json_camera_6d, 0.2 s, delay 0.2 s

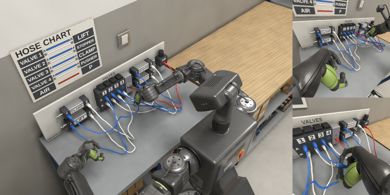R -58 27 1411, -43 61 67, 20 -66 73, 2, tips 18 34 106, 23 57 108, 6 45 62, -10 43 56, -22 42 51. L -194 237 1154, 63 29 72, 46 61 -64, 14, tips 17 -26 106, 17 -68 108, 6 -43 74, -10 -40 66, -22 -39 60. Base. Camera 1147, -4 -71 -70
{"right": {"position": [-0.058, 0.027, 1.411], "rotation": [-0.883, -0.441, -0.160, 0.197, -0.659, 0.726], "gripper": 0.002, "thumb": [0.018, 0.034, 0.106], "index": [0.023, 0.057, 0.108], "middle": [0.006, 0.045, 0.062], "ring": [-0.010, 0.043, 0.056], "little": [-0.022, 0.042, 0.051]}, "left": {"position": [-0.194, 0.237, 1.154], "rotation": [0.631, -0.735, -0.248, 0.459, 0.611, -0.645], "gripper": 0.014, "thumb": [0.017, -0.026, 0.106], "index": [0.017, -0.068, 0.108], "middle": [0.006, -0.043, 0.074], "ring": [-0.010, -0.040, 0.066], "little": [-0.022, -0.039, 0.060]}, "base": [0.000, 0.000, 0.000]}

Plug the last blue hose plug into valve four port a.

{"right": {"position": [-0.089, -0.035, 1.465], "rotation": [-0.643, -0.748, 0.167, 0.572, -0.323, 0.754], "gripper": 0.000, "thumb": [0.020, 0.046, 0.098], "index": [0.021, 0.042, 0.098], "middle": [0.006, 0.045, 0.062], "ring": [-0.010, 0.044, 0.056], "little": [-0.021, 0.041, 0.051]}, "left": {"position": [-0.194, 0.237, 1.154], "rotation": [0.631, -0.735, -0.248, 0.459, 0.611, -0.645], "gripper": 0.015, "thumb": [0.017, -0.026, 0.106], "index": [0.017, -0.068, 0.107], "middle": [0.006, -0.043, 0.074], "ring": [-0.010, -0.040, 0.066], "little": [-0.021, -0.039, 0.060]}, "base": [0.000, 0.000, 0.000]}
